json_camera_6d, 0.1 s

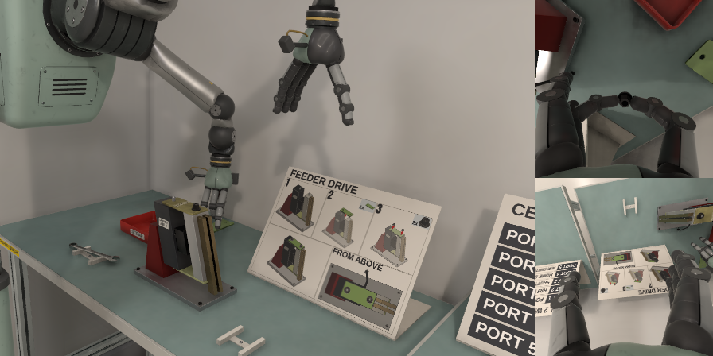R 88 -126 905, -6 96 28, -71 -24 66, 126, tips 0 -75 145, 23 74 147, 0 74 147, -23 74 147. L -143 112 1379, -8 99 12, 15 -11 98, 14, tips 0 18 129, 23 -78 145, 0 -14 131, -23 -78 145. Base. Camera 598, 6 -96 -28
{"right": {"position": [0.088, -0.126, 0.905], "rotation": [-0.700, 0.160, -0.696, -0.712, -0.236, 0.661], "gripper": 0.126, "thumb": [0.000, -0.075, 0.145], "index": [0.023, 0.074, 0.147], "middle": [0.000, 0.074, 0.147], "ring": [-0.023, 0.074, 0.147]}, "left": {"position": [-0.143, 0.112, 1.379], "rotation": [-0.986, -0.098, 0.137, 0.148, -0.109, 0.983], "gripper": 0.014, "thumb": [0.000, 0.018, 0.129], "index": [0.023, -0.078, 0.145], "middle": [0.000, -0.014, 0.131], "ring": [-0.023, -0.078, 0.145]}, "base": [0.000, 0.000, 0.000]}

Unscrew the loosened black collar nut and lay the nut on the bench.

{"right": {"position": [0.088, -0.126, 0.905], "rotation": [-0.700, 0.161, -0.696, -0.712, -0.237, 0.661], "gripper": 0.126, "thumb": [0.000, -0.075, 0.145], "index": [0.023, 0.074, 0.147], "middle": [0.000, 0.074, 0.147], "ring": [-0.023, 0.074, 0.147]}, "left": {"position": [-0.146, 0.140, 1.387], "rotation": [-0.986, -0.096, 0.138, 0.149, -0.111, 0.983], "gripper": 0.000, "thumb": [0.000, 0.011, 0.125], "index": [0.023, -0.078, 0.146], "middle": [0.000, -0.004, 0.126], "ring": [-0.023, -0.078, 0.145]}, "base": [0.000, 0.000, 0.000]}
